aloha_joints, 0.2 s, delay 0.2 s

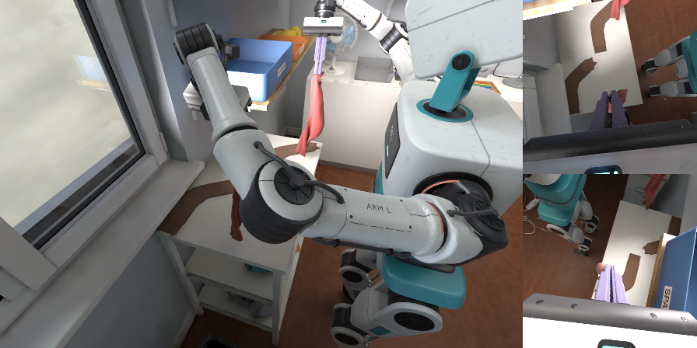R joints 133 69 -101 82 -52 115 -71, 386 -374 1204, -6 40 -91, 99 15 0, 2. L joints 112 28 -84 72 -62 97 -41, 511 91 1178, -1 -34 -94, -100 2 0, 7. Torso joints 375. Base. Camera 254 578 1545, 27 -70 -66, -94 -34 -2
[1.959, 0.487, -1.468, 1.250, -1.082, 1.687, -0.710, 0.06, 2.317, 1.199, -1.769, 1.423, -0.902, 2.013, -1.247, 0.01, 0.375, 0.000, 0.000, 0.000]

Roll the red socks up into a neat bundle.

[1.962, 0.490, -1.466, 1.249, -1.081, 1.690, -0.710, 0.06, 2.317, 1.199, -1.769, 1.424, -0.902, 2.013, -1.247, 0.04, 0.375, 0.000, 0.000, 0.000]
